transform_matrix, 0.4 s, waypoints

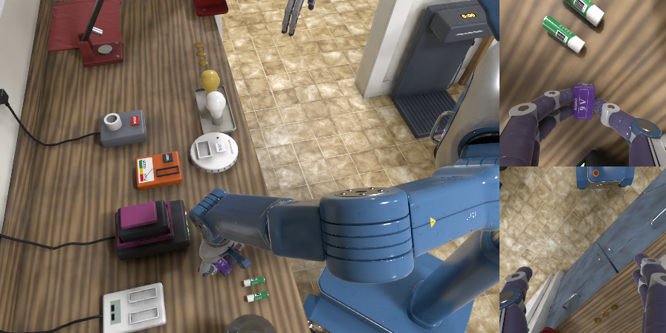R 660 -225 1114, 0 0 -100, 0 100 0, 126, tips 0 -75 146, 12 74 147, -12 74 147. L 478 469 923, 0 0 -100, 22 98 0, 21, tips 0 20 145, 12 -18 146, -12 -18 147. Camera 252 718 1760, 31 -50 -81, -85 -53 1
right matrix: -1.000 0.000 -0.002 0.660 0.000 1.000 0.000 -0.225 0.002 0.000 -1.000 1.114; gripper: 0.126; thumb: 0.000 -0.075 0.146; index: 0.012 0.074 0.147; middle: -0.012 0.074 0.147
left matrix: -0.976 0.218 0.002 0.478 0.218 0.976 -0.002 0.469 -0.002 -0.001 -1.000 0.923; gripper: 0.021; thumb: 0.000 0.020 0.145; index: 0.012 -0.018 0.146; middle: -0.012 -0.018 0.147

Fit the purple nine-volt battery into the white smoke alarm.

right matrix: -1.000 0.000 0.000 0.660 0.000 1.000 0.000 -0.225 0.000 0.000 -1.000 1.114
left matrix: -0.961 0.276 -0.001 0.484 0.276 0.961 0.003 0.461 0.002 0.003 -1.000 0.977; gripper: 0.006; thumb: 0.000 0.009 0.140; index: 0.012 -0.007 0.143; middle: -0.012 -0.007 0.143
